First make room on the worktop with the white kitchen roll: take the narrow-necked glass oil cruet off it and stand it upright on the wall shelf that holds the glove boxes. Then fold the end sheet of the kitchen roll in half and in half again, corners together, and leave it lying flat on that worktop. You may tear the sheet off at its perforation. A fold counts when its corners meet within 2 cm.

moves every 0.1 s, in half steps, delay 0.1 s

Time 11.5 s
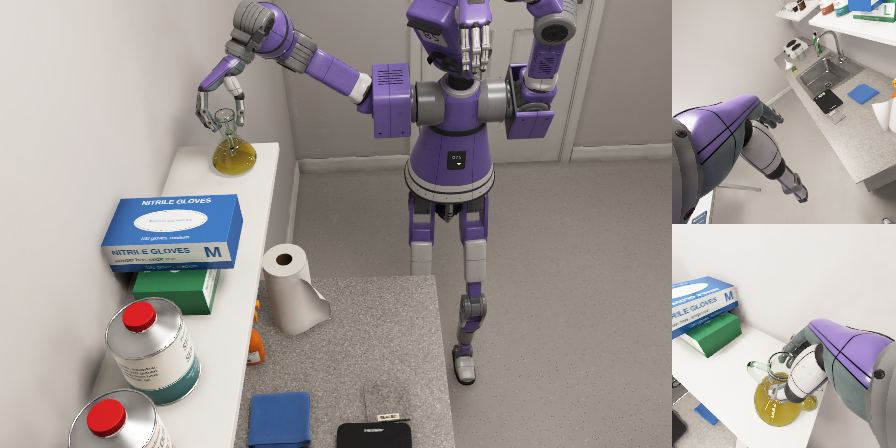C542 R425677531512588455403500476040t516518625i522572626m504573626r488566622e456682617 L554659557500600500501500600096t515512623i521394624m504394625r487393622e609660594

Rt499488499i500513499m500513499r500518500
Rt499491500i500511500r500516500
Rr500511500
Rt500499500m500502500
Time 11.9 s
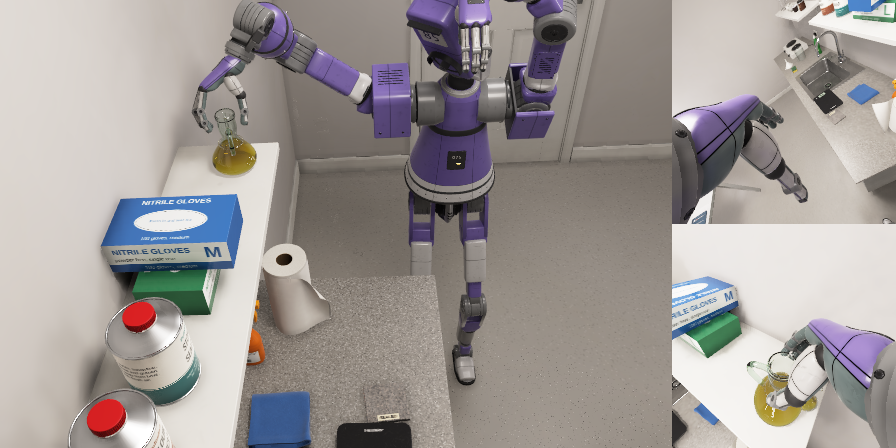C542 R425677531512588455403500476063t515508624i522585626m504585625r488584622e456682617 L554659557500600500501500600096t515512623i521394624m504394625r487393622e609660594

Rt500501500r500502500
hold
hold
R499492504 L504512492499500504500t500497501i500503501m500503500r500503500
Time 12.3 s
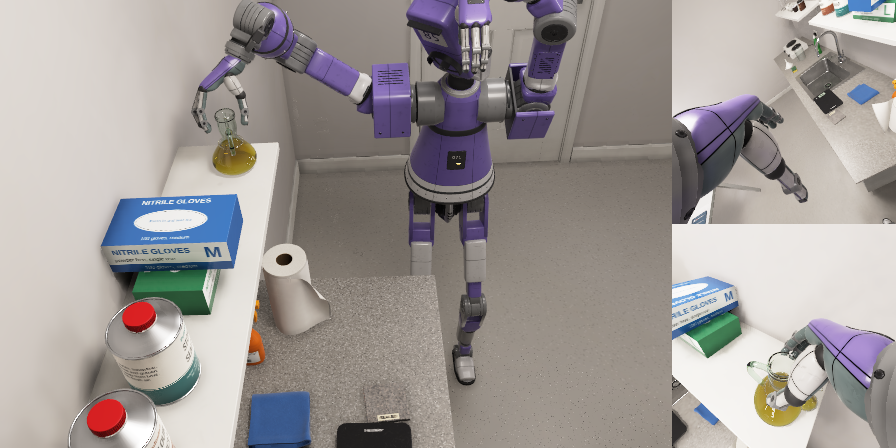C542 R425677531512588454403500476063t515508624i522586626m504586625r488586622e456682617 L554659557500600500501500600096t515512623i521394624m504394625r487393622e609660594

R499484509 L508526482496502508500t500492501i500508501m500509500r500509500
R498470513 L517548464495504515500t500488501i500511501m500512500r500512500
R498458513 L523566451493504522500t500488500i500512500m500512500r500512500
R498448513 L528580441490504527500t500489500i500511500m500512500r500512500
